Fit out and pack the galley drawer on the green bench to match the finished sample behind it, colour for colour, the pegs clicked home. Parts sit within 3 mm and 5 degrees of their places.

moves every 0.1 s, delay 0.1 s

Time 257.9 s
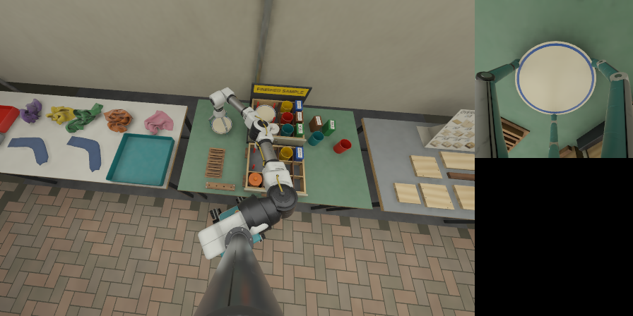C569 R468767429500600500600500505151t500420700i572542700m428542700e528681364

R499475500
R499470500
R500470500
R500477499
R501487499
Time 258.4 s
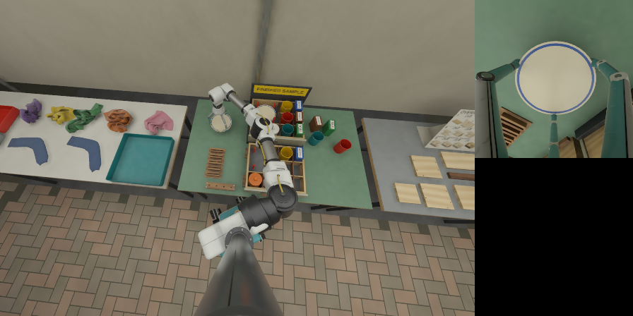C569 R468758429500600500600500505150t500420700i571542700m428542700e530677365

Ri456476502m545476502
hold
hold
hold
R501486499500498500500
R502473497500496500500
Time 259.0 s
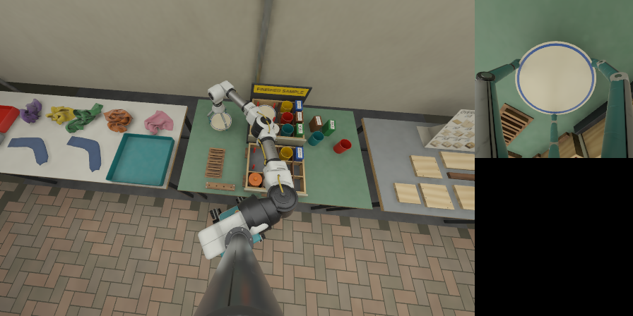C569 R468755429500600500600500505151t500421700i572542700m429542700e531675366

R505455494500492500500
R510446490500489500500
R519442483500485500500
R528447474500483500500i456477502m545477502
R538461464499483500500
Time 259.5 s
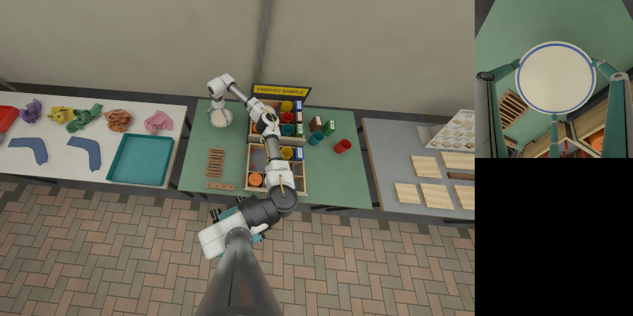C569 R470739427500600500599500516150t500421700i572542700m429542700e538669367

R544476457499484500500
R548489452499485499500
R549495450499486499500
R549498449499486500500
R549499449498486500500
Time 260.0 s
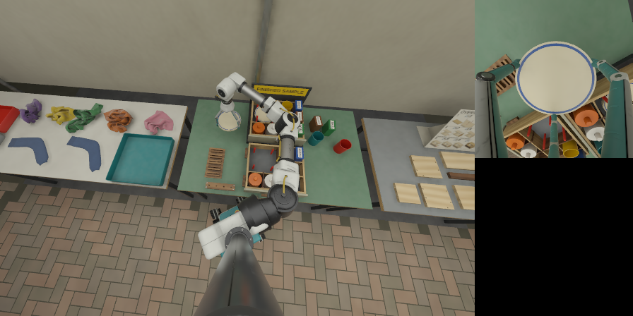C569 R486728410500600501593500538150t500421700i572542700m429542700e563668365

R549499449498487500500i456478502m546478502
R550500450498487499500
R549501450499487499500
R549502450499487499500
R550501450499487500500
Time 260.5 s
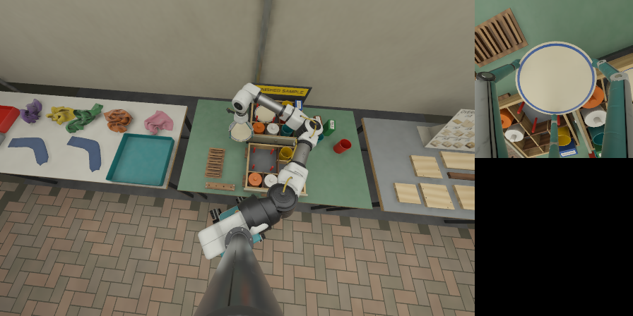C569 R506728390500600501584500554150t500421700i572542700m429543700e587667355

R550501451499487500500
R551501450498487500500
R550503449499487499500
R549508450499486499500
R546515453499485499500i455479502m546479502
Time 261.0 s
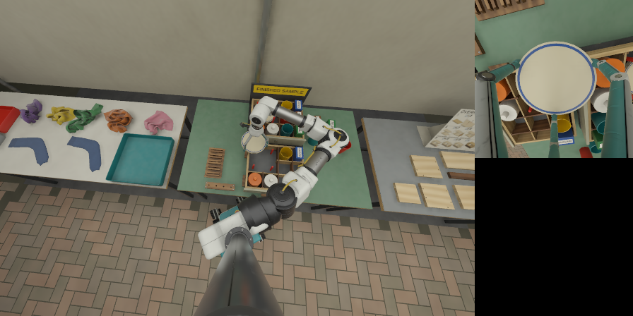C569 R526729370500600501572500569150t500421700i572542700m429543700e609662337

R538527461499485500500
R529537471499485500500
R517539484499488500500
R509534493499491499500
R503522498
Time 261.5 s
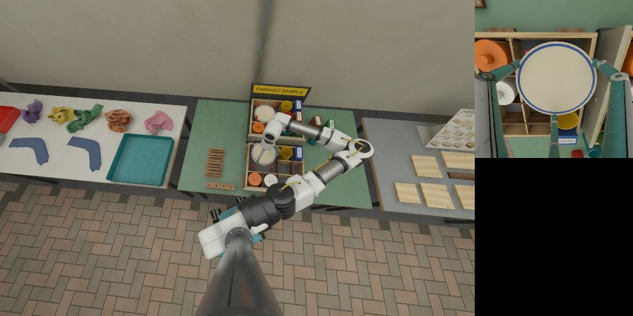C568 R541740355500600501557500582150t500422701i571543700m429543700e621654321

R500511500
hold
hold
R499500501500500500500
Rt500527502m546480502
hold
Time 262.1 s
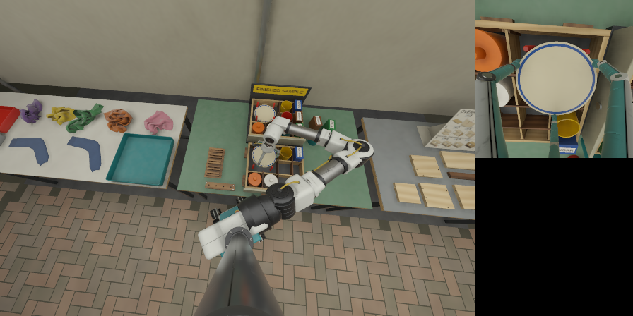C569 R542745354500600500553500584150t500422701i571543700m429543700e621654321

R499502500
R498509498
R498517498
R498524499i454479502
R498528501
R498531502
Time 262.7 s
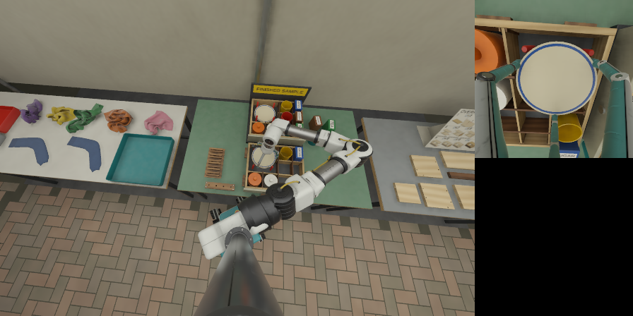C569 R542750354500600500553500584150t500422701i572543700m429544700e621655322

R498529502
R499526501
R499520500
R499515500
R499510499
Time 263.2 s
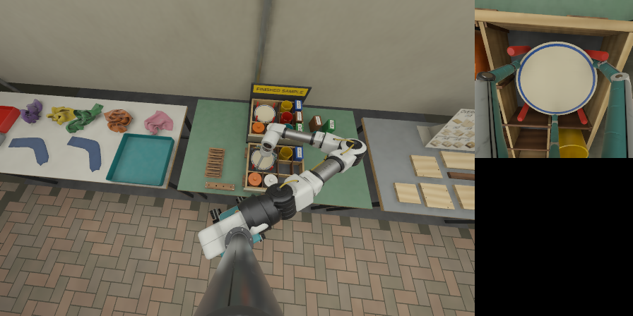C569 R542761354500600500554500584150t500422701i572544700m429544700e619659324

hold
Ri453479502
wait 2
R498500500t501525503i454479503m545480503
R498499499
R498500499
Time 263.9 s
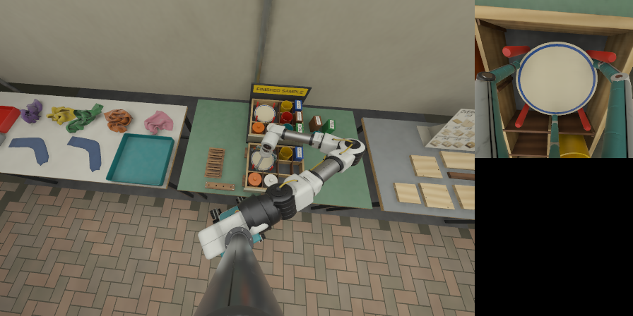C569 R542764354500600500554500584150t500423701i572544700m429544700e619660324

R499501499t501519502i465484503m534485503
R499502500t500506501i488495503m512495503
Rt500499500i501500500m499500500
Rt500499500i501500500m499500500
R499500500t500498500i501500500m499500500
R498497500t500498501i501501501m499501501
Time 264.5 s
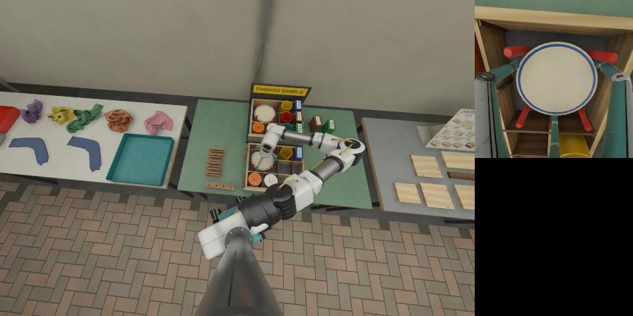C569 R542764354500600500554500584155t500421700i574546699m427546700e619660325

R498493500t500493500i503502501m496502501
R498484501t500492499i504501500m496501500
R498473501t500494499i502499500m498499499
R499460501t500497499i500498499m500498499
R499449500
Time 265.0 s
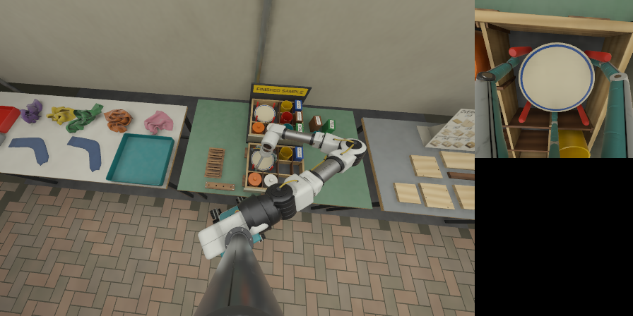C569 R541758354500600500554500584167t500412700i578546700m423546700e620657323

R499443500t500499500
R498441500t500499500m499499500
R498447500
R498456500
R499472501
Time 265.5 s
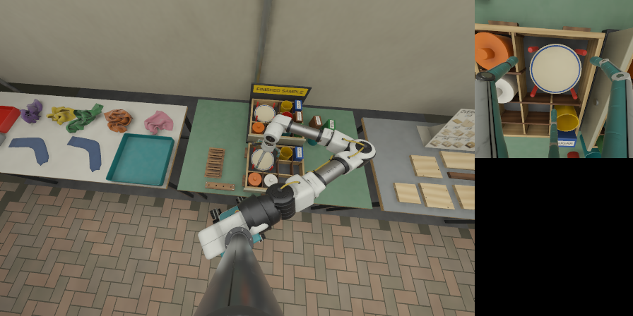C569 R541738354500600500553500584167t500410700i578546699m422545700e622653320

hold
R499496501
hold
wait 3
R497500501
hold
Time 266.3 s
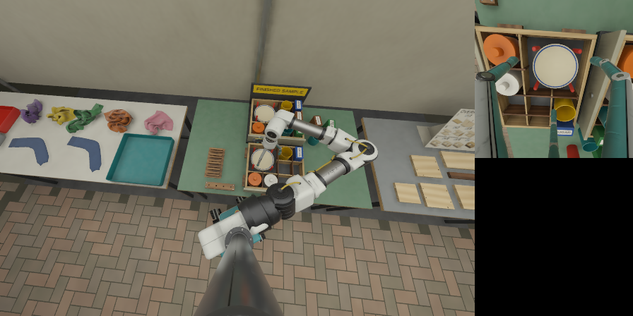C569 R541731354500600500553500584167t500410700i578546699m422545700e622652319

R497500501
hold
hold
hold
B498496500
B494490500
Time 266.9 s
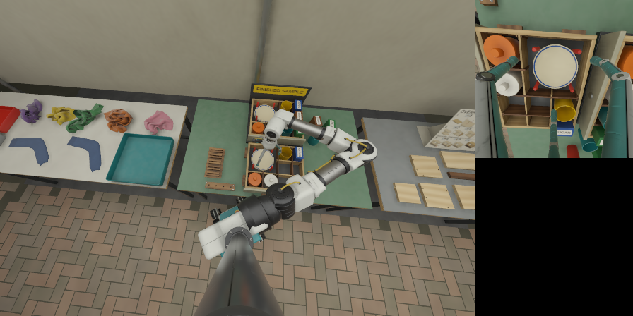C569 R541731354500600500554500584167t500410700i578546699m422545700e622652320

B490481500
B485474500
B481466500
B477460500
B474454500
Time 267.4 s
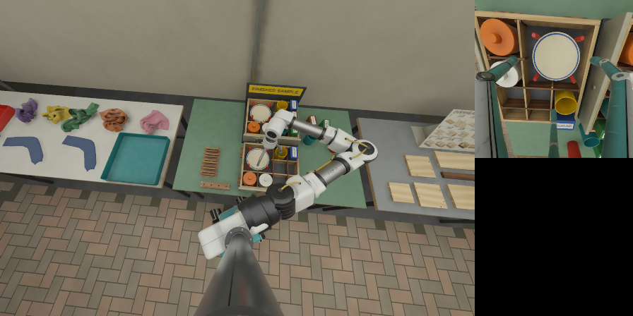C568 R543731355501600500553500585167t500410700i578546699m422545700e625652320

B471450499
B469445499
B467441500
B465438500
B463436499
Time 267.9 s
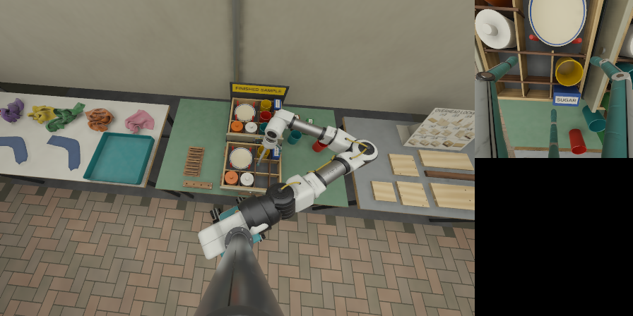C568 R542731355500600500554500584167t500410700i578546699m422545700e628652320

B463435499
B463435500
B464436500
B465438499
B467440499
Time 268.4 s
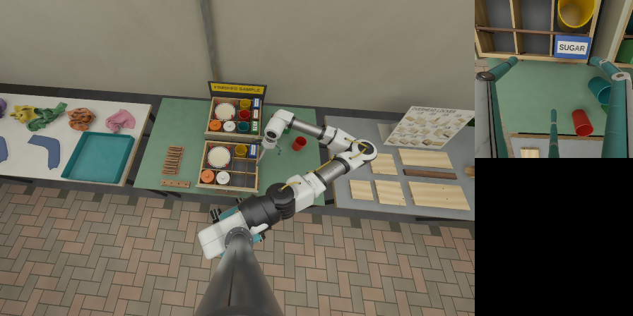C568 R541731354500600500553500584167t500410700i578546699m422545700e622652320

B468444500
B471449500
B474455500
B478460499
B481467500
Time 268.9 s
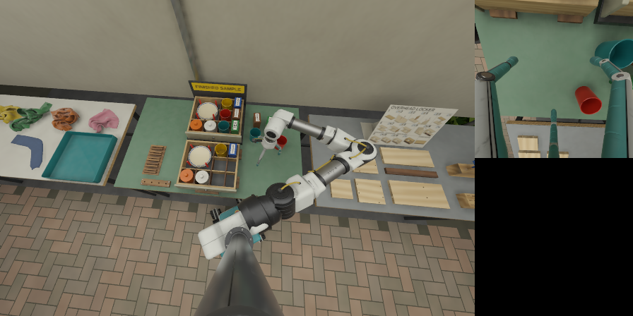C569 R540731354500600500554500584167t500410700i578546699m422545700e620652320

B485474500
B489481500
B494489499
hold
hold
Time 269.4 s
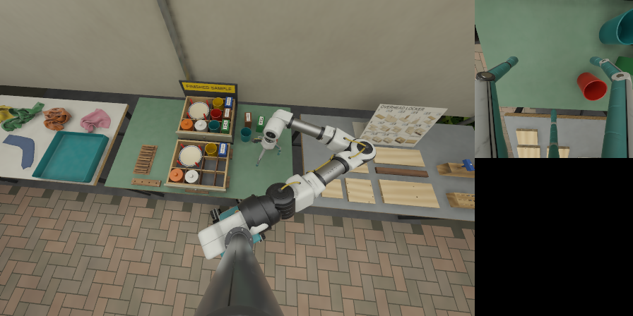C569 R539731353500600500553500584167t500410700i578546699m422545700e619653320

hold
hold
hold
hold
hold
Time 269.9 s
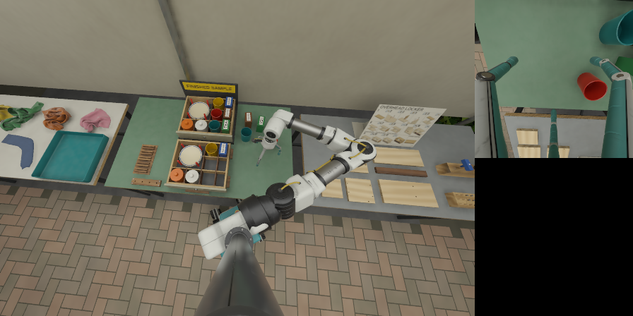C568 R541731354500600500553500585167t500410700i578546699m422545700e622652320

hold
hold
hold
R494493509500501500500t500504500i496497500m504498500
R488486520t500510500i491494500m509495500
R479484537500502500500t500511500i489493500m510495500
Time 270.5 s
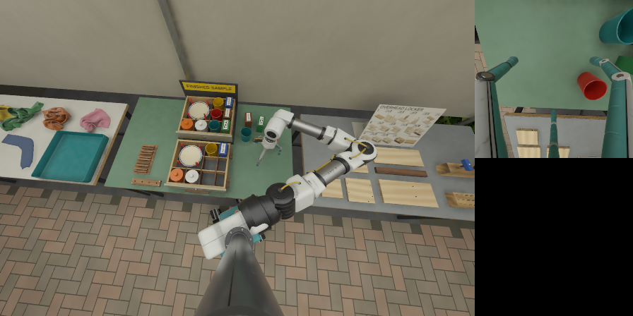C568 R541731354500600500554500584164t500411700i576545699m423544700e622652320

R471487550t500511500i489494500m510495500
R466492559500502500500t500511500i489494500m510494500
R464497562500502499500t500511500i489494500m510494500
R463499563t500511500i489493500m510494500
R463502564501502499500t500511500i490494500m510494500
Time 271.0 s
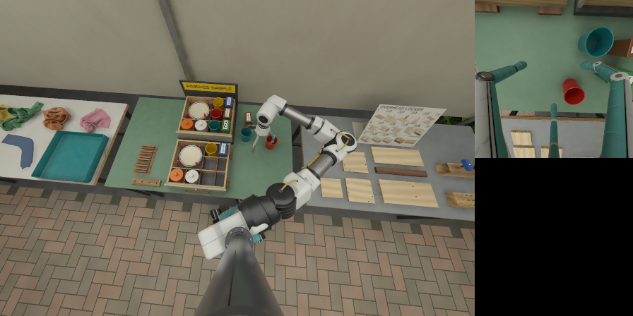C569 R529726376500600499556501583120t500433700i556533699m442533700e606664340

R463507564501502500500t500510500i495497500m509495500e453516538
R464516562501503500500t500504500i497498500m504498500e454514533
R471531551501503500500i497498500
R478543538t500506500i490494500m508496500
R488546522502502500500t500502500i499500500m501499500
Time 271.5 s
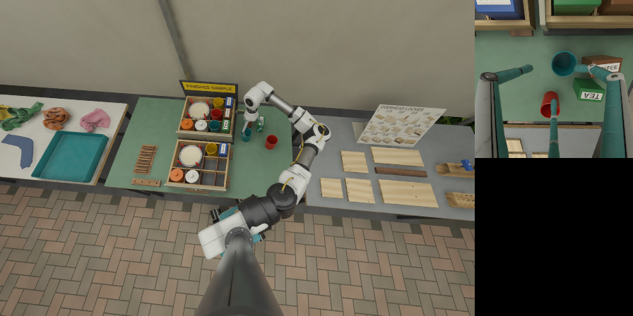C569 R517730398500600499559501581100t500443700i548528699m451528700e591670351

R494540510i503502500
R498526503
R498513500501500500500
hold
hold
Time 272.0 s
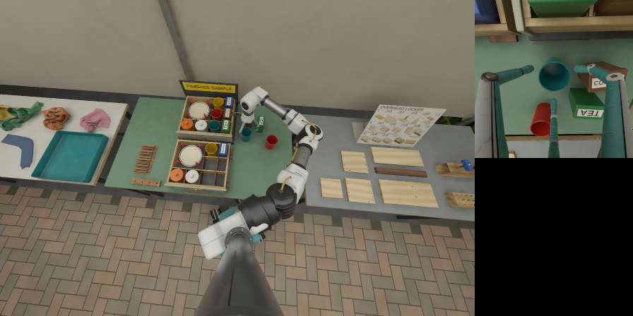C569 R515744403500600500560500580097t500445700i548528699m453527700e587675353

hold
R500507501
R500514501
R500519501
R499519502t500502500i497498500m502499500
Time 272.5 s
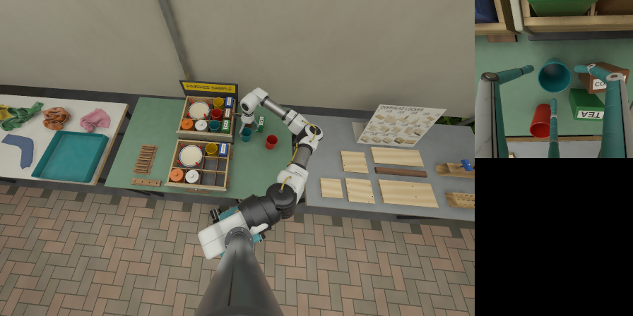C569 R515746403500600500560500580097t500445700i548528699m453527700e588675353

R499515501t500508500i492496500m507496500
R499510501t500512500i489494500m510494500
Rt500511500i491495500m510494500
Rt500507499i490494499m510494499
Rt500517497i478487496m522487496
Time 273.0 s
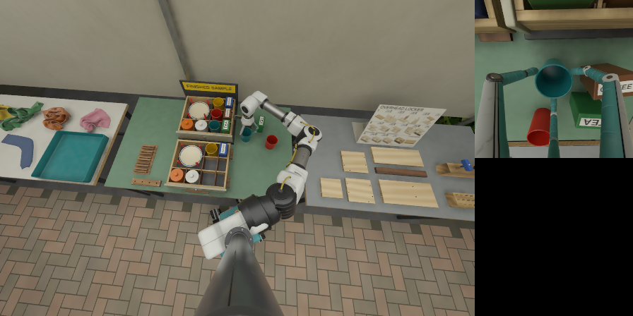C569 R515751404500600500560500580075t500457700i538522699m461522700e587677352

Rt500528493i465479490m535480490
R499496500i464479490m536480490
R499490500t500524495i468480491m532481491
R499481500t500521496i471481492m529482492
R498475500t500519497i473482493m527482493
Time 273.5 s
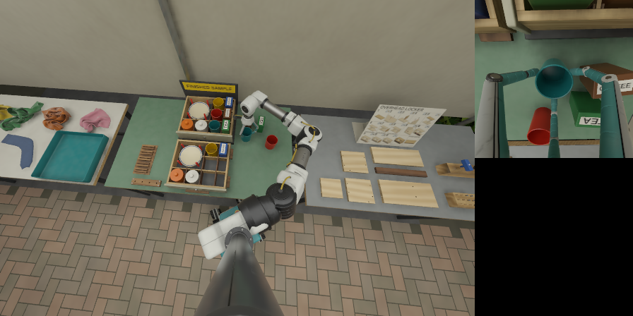C569 R515750404500600500560500580072t500459699i536522699m463522699e587677352

R498470500i474483494m526483494
R498470500t500518497i475484494m525484494
R499477501
Rt500517497m524485494
Ri475485494
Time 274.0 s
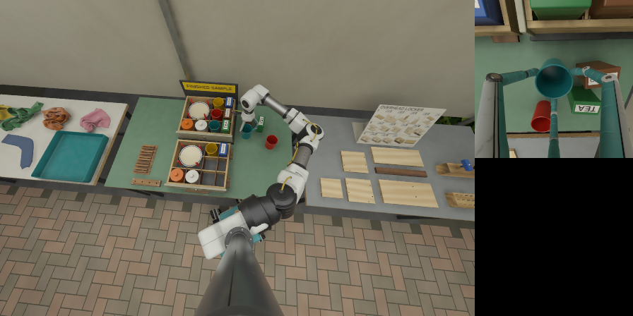C569 R515739404500600500560500580072t500458699i537522699m463522699e588673353

hold
hold
R497487499500501500500t500519497i475484494m525485494
R496473497500502500500
R491454492500504500500
R486445484500505499500
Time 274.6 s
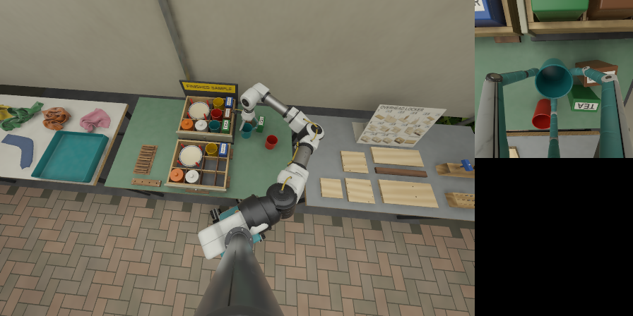C569 R514734403500600500561500579072t500458699i537522699m463522699e587671353

R476446472500506499500
R467457460500507499500e487485510
R460474450500507500500e486486510
R456487445500506500500e482490511
R455495442499506500500e478490512
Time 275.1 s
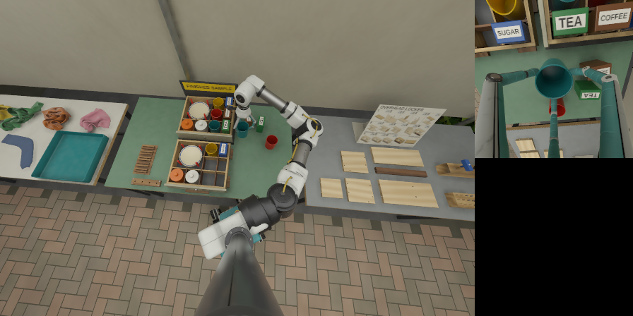C569 R505717392501600501567499574072t500458699i537522699m463522699e584666357

R454499442499505500500e474495513
R454500443499505500500e470490514
R453501443499505500500e464490515
R454501443499505500500e458492515
R454500443500505500500e453490515
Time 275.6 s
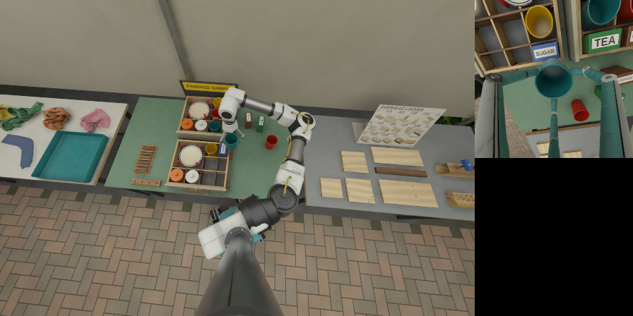C569 R487716369501600501572499569072t500458699i537522699m463522699e573662362

R455501442500505500500e449488514
R456500442500506500500e446489513
R456500441499506500500
R456500440499506500500t500518497m524484494
R455503441499505500500
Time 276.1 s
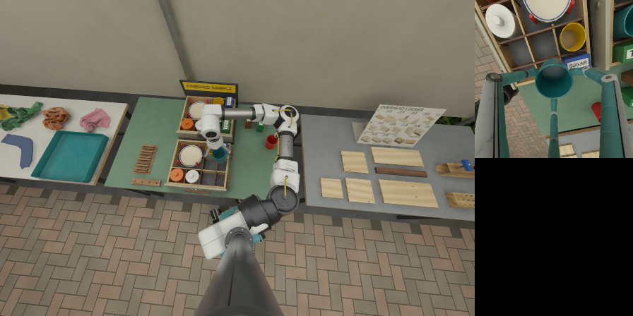C569 R469715346501600501577498563072t500458699i537522699m463522699e553658368

R456509443500505500500
R460521451500505500500
R468533460500506500500
R480538474
R490535487500504501500
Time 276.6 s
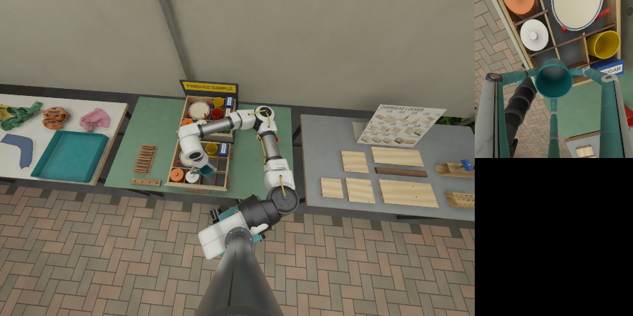C569 R453720324502600501582497557072t500458699i537522699m463521699e527661369

R498524496
hold
R501505501
hold
hold
